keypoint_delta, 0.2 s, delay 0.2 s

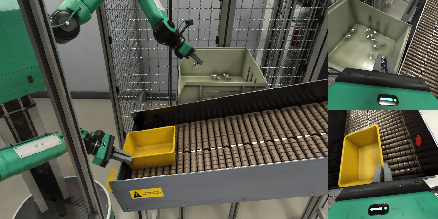R -146 653 637, 85 52 4, -4 14 -99, 7. L 146 425 998, 73 67 12, 20 -4 -98, 11. Camera 1568, -1 56 83, 100 2 0

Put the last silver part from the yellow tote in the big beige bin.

R499500500500501493501499507 L548541570501498515505496494
